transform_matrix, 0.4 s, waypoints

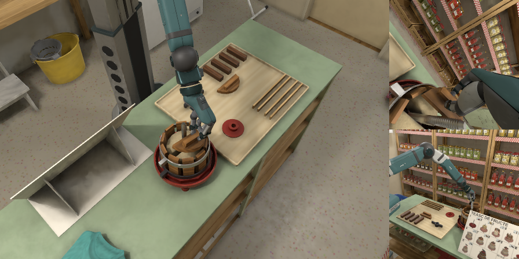R 527 -524 216, -14 -33 -93, 93 -37 -1, 4, tips 16 33 124, 16 59 125, 6 44 64. Base. Camera 720 -993 992, -22 52 -83, 92 39 0
matrix: 0.346 0.927 -0.141 0.527 0.865 -0.374 -0.334 -0.524 -0.363 -0.006 -0.932 0.216; gripper: 0.004; thumb: 0.016 0.033 0.124; index: 0.016 0.059 0.125; middle: 0.006 0.044 0.064
base: 0.000 0.000 0.000

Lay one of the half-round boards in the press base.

matrix: 0.347 0.927 -0.140 0.523 0.866 -0.374 -0.332 -0.523 -0.360 -0.006 -0.933 0.187; gripper: 0.000; thumb: 0.016 0.040 0.122; index: 0.016 0.053 0.124
